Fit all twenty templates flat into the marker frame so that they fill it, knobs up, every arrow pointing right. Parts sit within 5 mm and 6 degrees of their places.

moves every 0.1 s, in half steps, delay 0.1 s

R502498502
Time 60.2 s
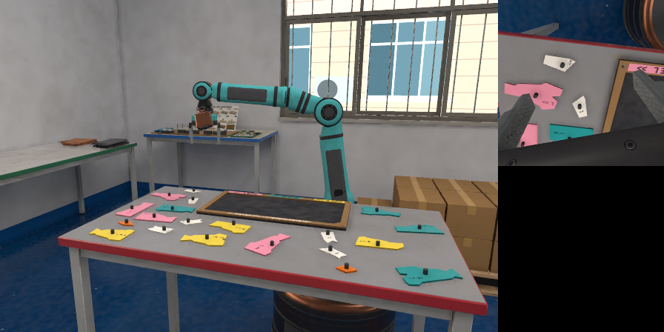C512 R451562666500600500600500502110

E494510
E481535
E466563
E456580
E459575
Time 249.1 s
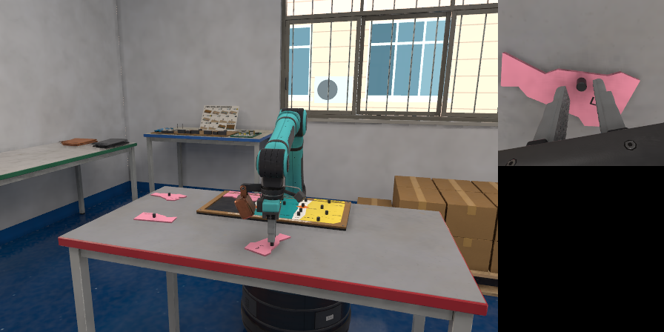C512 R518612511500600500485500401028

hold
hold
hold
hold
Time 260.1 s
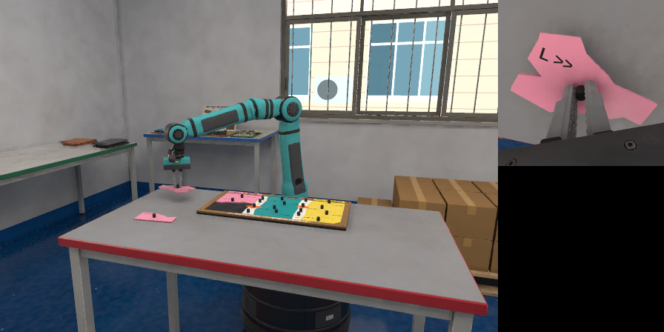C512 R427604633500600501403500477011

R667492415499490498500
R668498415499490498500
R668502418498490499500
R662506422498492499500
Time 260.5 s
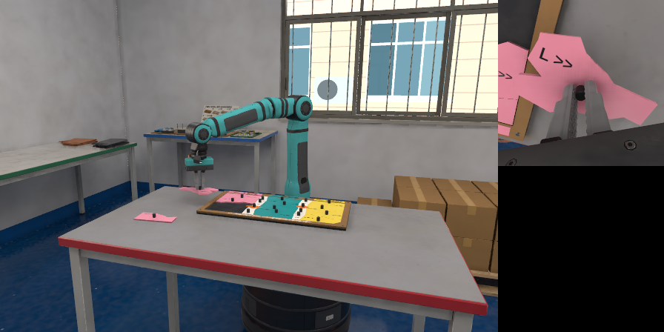C512 R453603619500600501404500472011

R650508426498492499500
R627512437499492497500
R600512451
R568514468
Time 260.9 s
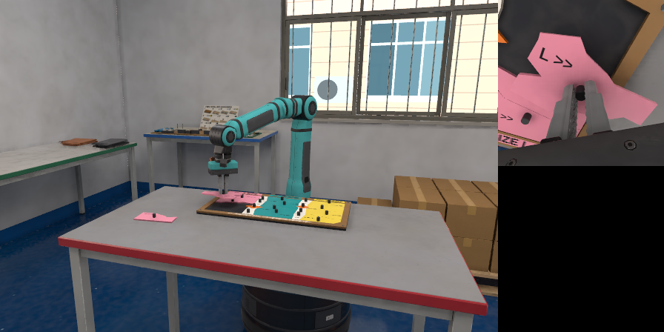C512 R477604607499600500405499468011

R541512480
R520510490
R510508497
hold
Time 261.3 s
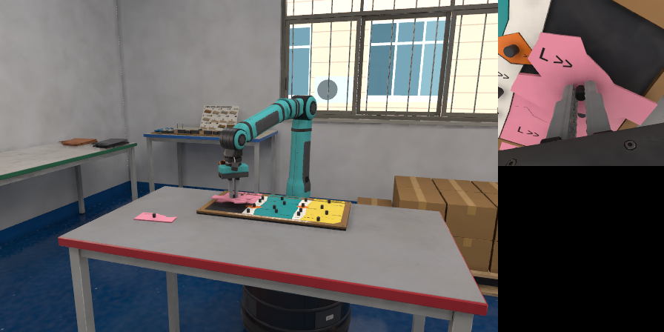C512 R486606603500600500406500466011

hold
hold
hold
R501510503
R501520503500498500500
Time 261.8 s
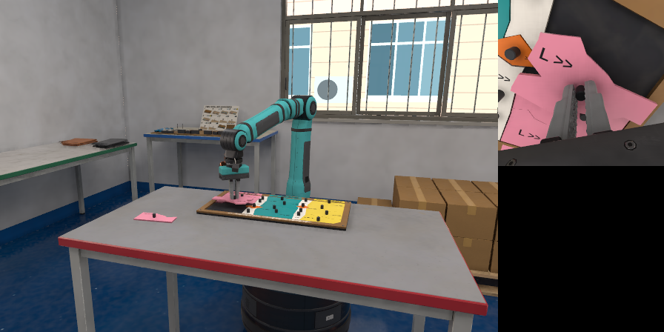C512 R486607603500600500406500467011

R501526503
R500522500
R500518500
R501512503
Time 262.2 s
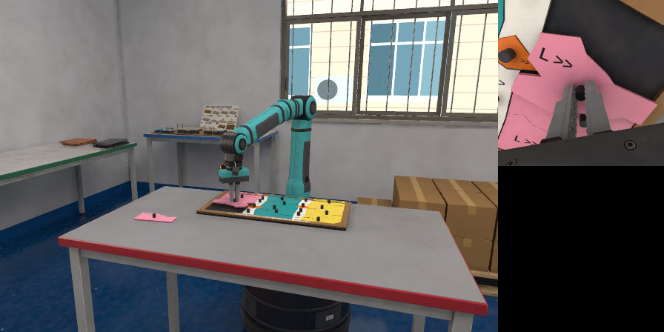C512 R486611603500600500406500466011

R502508505500502500500
R502504505
R502502505
hold
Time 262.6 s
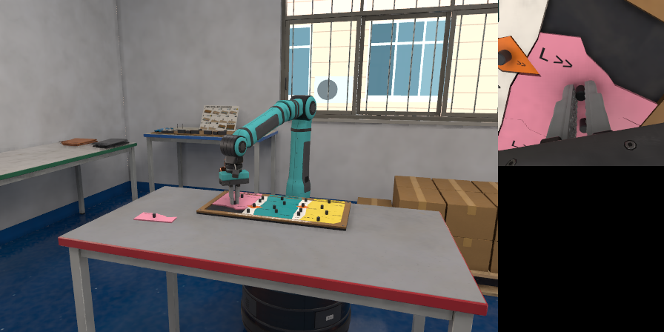C512 R486613603501600500406501466011

hold
hold
R502498501500500500517
hold
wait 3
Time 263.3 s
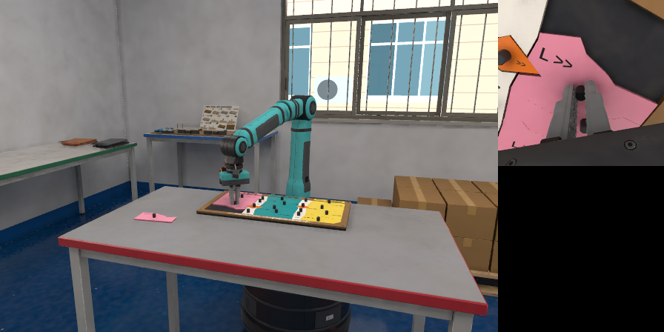C512 R486613603500600500406500466011

hold
hold
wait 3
R501478503
R499460502
